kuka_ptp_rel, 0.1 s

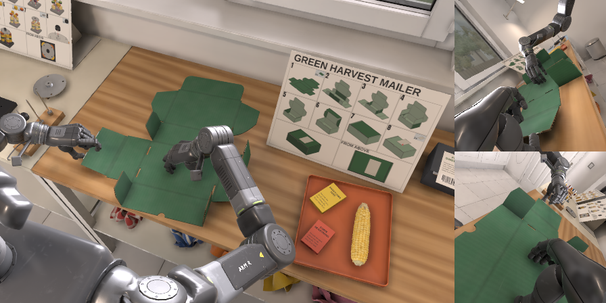R joints 48 25 -52 86 76 -73 -49, 462 -42 776, 1 1 -100, -1 100 1, 70, tips 15 1 124, 21 87 125, 4 87 125, -12 90 122, -27 92 108. L joints 18 58 -29 93 124 -52 -82, 428 244 798, 17 -45 -87, -30 82 -49, 30, tips 16 -16 107, 16 -79 108, 6 -43 74, -10 -40 66, -21 -39 59. Torso joints 267. Base. Camera -32 -372 1728, 53 20 -83, 32 -95 -3

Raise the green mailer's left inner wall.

R: GRIP(67.9)
L: PTP_REL {A1 0.11, A2 0.18, A3 0.01, A4 0.44, A5 -0.12, A6 0.15, A7 0.49}
L: GRIP(28.2)
